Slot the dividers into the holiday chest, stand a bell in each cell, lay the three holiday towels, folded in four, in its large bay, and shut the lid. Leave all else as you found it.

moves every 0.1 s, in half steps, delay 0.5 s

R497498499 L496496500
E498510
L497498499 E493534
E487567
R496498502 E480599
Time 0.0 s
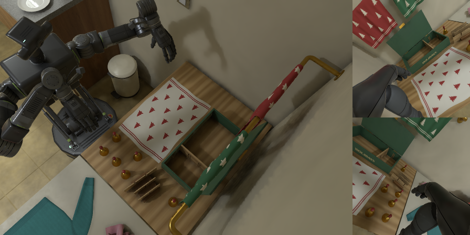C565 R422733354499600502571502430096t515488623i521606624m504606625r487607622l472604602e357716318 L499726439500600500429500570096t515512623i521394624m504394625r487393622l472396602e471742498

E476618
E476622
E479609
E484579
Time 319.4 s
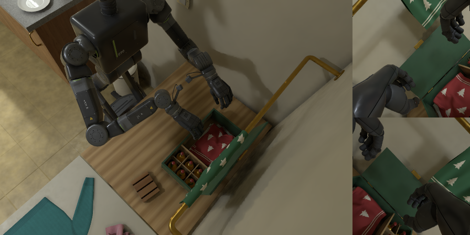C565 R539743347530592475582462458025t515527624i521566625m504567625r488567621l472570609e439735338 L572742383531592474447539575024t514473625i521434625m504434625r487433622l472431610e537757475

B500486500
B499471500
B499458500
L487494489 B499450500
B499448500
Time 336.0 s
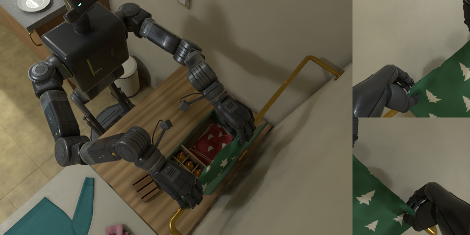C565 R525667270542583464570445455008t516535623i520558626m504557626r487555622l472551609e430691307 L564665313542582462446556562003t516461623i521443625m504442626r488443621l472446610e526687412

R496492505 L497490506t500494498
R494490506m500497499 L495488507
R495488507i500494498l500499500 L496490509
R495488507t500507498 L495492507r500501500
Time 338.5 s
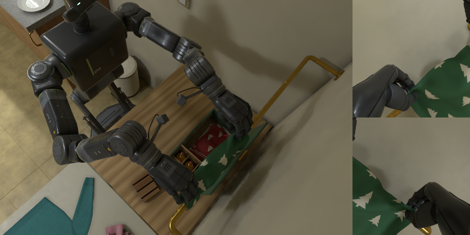C565 R524664271542583464570445455000t516539623i521553625m504553625r488553621l473549609e430690307 L562663315542583463446556563000t516460623i520445625m504445625r488447621l472447610e526686412

R481456519i495482492r500499500 L480454518t505473486i502518492m501509496
R480456518 L480454518i502519492
R478454519t504528485i496481491m500490495r500499499 L480456518
R479456520499500498500i498480491 L479458520497500499500t504472486m502509496l500501500
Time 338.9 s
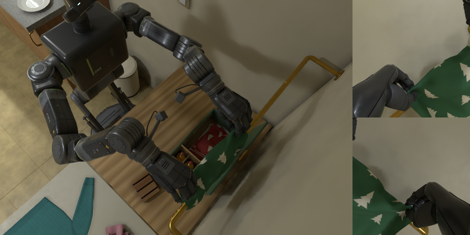C565 R522659273542583464570445454000t516542622i526552625m504551625r488551620l473549609e430686308 L560657317542583463446556563000t515459622i518445625m503446624r488451620l472447610e526681412

R479456520r500499500 L477456521i494519492
R479456520499500498500i498479490m503490495e493476504 L478456523i492518492m501507497l500501500
R478456523497500499500e493472504 L477458521499500498500
R477458524497500499500r500499500e493474504 L478458523i495520491l500501500
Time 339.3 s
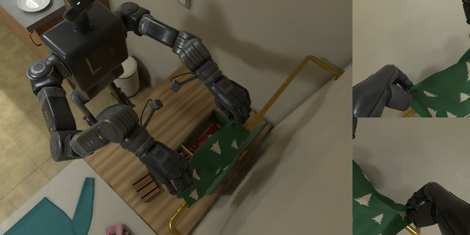C565 R518650276542583464570445454000t514543622i521553626m504552625r488550620l473549609e430681308 L557648320543582463446556563000t517457622i523445625m503448624r488452619l472448610e524675412

R476456527 L478458526498500496500
R477460528499500498500 L478462527t504476487i497522491
R478462530498500496500m500489494r500499500 L477462528i502523490
R478466530 L473464530497500499500i502524490
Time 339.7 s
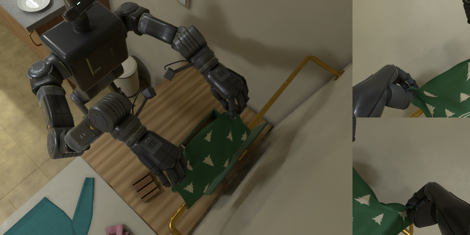C565 R514642280543583463569444454000t514543622i522553626m503551625r488549620l473549609e429676309 L552640323543582462447557562000t516454621i525444626m504449624r488452619l472449610e523671413

R476466531499500498500 L471466531l501501500
R474468532r500499500 L474468532499500498500
R472470533497500499500 L474468532498500496500t502476487m501508496
R471474534496500497500 L473472535
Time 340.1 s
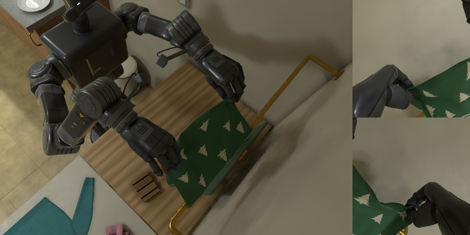C565 R509633285543582462569443455000t515543622i523552626m505552626r488548620l473549609e428671310 L548632328545581461448559562000t515454621i518442627m503449624r488452619l472450610e522666414

R471478534r500499500 L472478538e505488513
R473484535499500498500 L472484538499500498500e511486524
R474490537 L473490539e515484533
R474496541499500498500r500499500 L473498542499500498500e517488536
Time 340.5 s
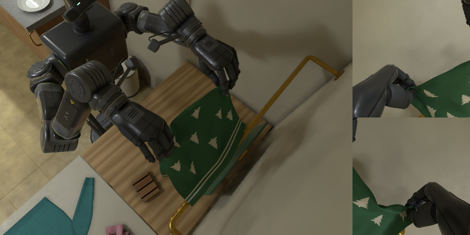C565 R504627291545581462568441456000t514543622i523552626m504551625r488547620l473549609e427667311 L543625334546580460448560561000t517453621i522442627m503449624r488452619l473451610e522663416

R473498542 L473502542e518490538
R471502543 L473508542499500498500e517498532
R473504542497500499500r500499500 L472508540e514504522
R475506538 L472510538500500500500e511508517
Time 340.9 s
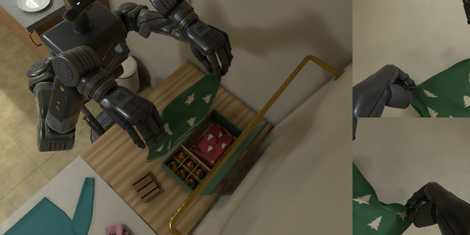C565 R499623297546579460567440457000t514543622i523552626m504551625r488546620l473549609e425666310 L537621341547578459449562560000t517453621i522442627m503450624r488452619l473451610e524661421

R479506532 L475506534
R482504526r500499499 L482504526500500500500
R485500519 L487500518
L492500511
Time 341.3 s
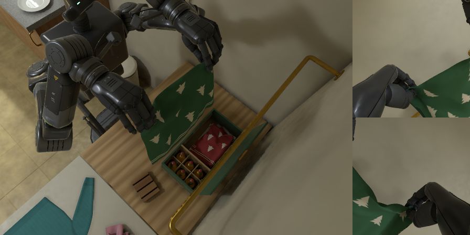C565 R493624306547579459566438457000t514543622i523552626m504551625r488545620l473549609e424666310 L532622349548577458450563559000t517453621i522442627m503450624r488452619l473451610e528660427

R496498505 L496498505500500500500
hold
hold
R499498503499500498500
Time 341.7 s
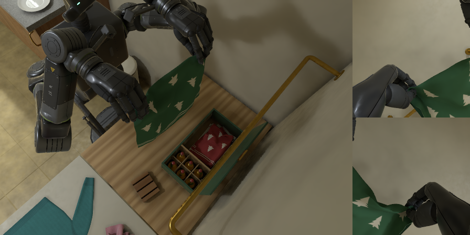C565 R489625312547578459566438458000t514543622i523552626m504551625r488544620l473549609e423667309 L528624355549577458450564559000t517453621i522442627m503450624r488452619l473451610e529661429

hold
hold
hold
hold
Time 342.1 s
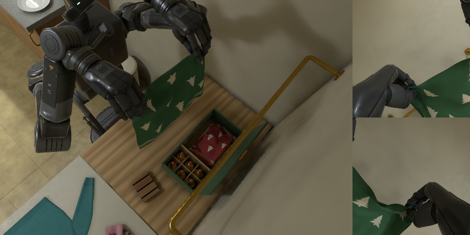C565 R489625312547578459566438458000t514543622i523552626m504551625r488543619l473549609e423667309 L527624356549577458450564559000t517453621i522442627m503450624r488452619l473451610e529661429

hold
hold
hold
hold
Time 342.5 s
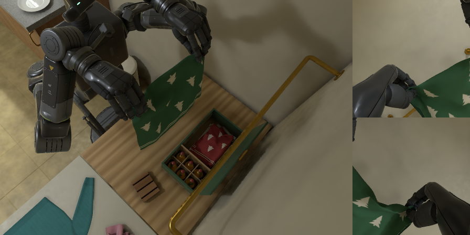C565 R489625312547578459566437458000t514543622i523552626m504551625r488543619l473549609e423667309 L527624356549577458450564559000t517453621i522442627m503450624r488452619l473451610e529661429

hold
hold
hold
hold
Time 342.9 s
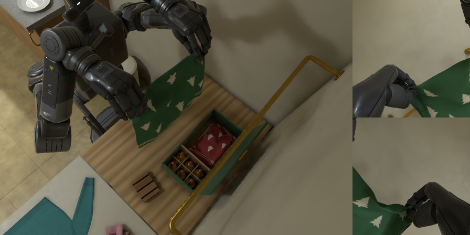C565 R489625312547578459566437458000t514543622i523552626m504551625r488543619l473549609e423667309 L527624356549577458450564559000t517453621i522442627m503450624r488452619l473451610e529661429

hold
hold
hold
hold
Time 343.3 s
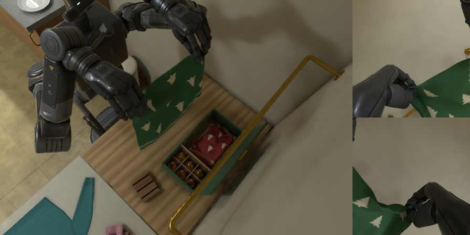C565 R489625312547578459566437458000t514543622i523552626m504551625r488543619l473549609e423667309 L527624356549577458450564559000t517453621i522442627m503450624r488452619l473451610e529661429

B498500500
B490502499
B476505499
B461509498
B451511498
B446512497
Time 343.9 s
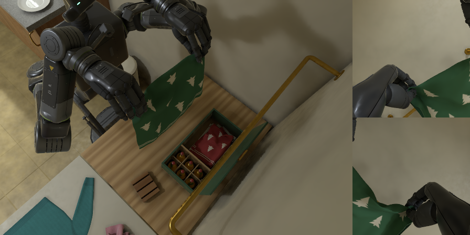C565 R489625312547578459566437458000t514543622i523552626m504551625r488543619l473549609e423667309 L527624356549577458450564559000t517453621i522442627m503450624r488452619l473451610e529661429

B446511497
R506502494 B452510498
L513506486 B462508499
B476506499
